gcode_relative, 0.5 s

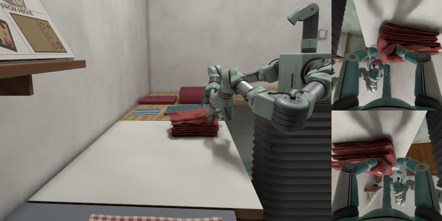R 433 -96 97, 14 69 -71, -78 52 35, 50, tips 0 -33 146, 28 16 147, -28 16 147. L 437 87 106, 15 -69 -71, 77 53 -35, 49, tips 0 33 147, 28 -16 147, -28 -16 147. Base. Camera 591 1302 368, 5 -98 -20, -100 -5 -2

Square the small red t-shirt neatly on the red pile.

T1 G91 G1 X1.0 Y5.7 Z-0.8 A0.5 B0.3 C0.0 S49.7
T2 G91 G1 X0.4 Y-4.5 Z-2.9 A0.0 B0.0 C0.0 S49.5
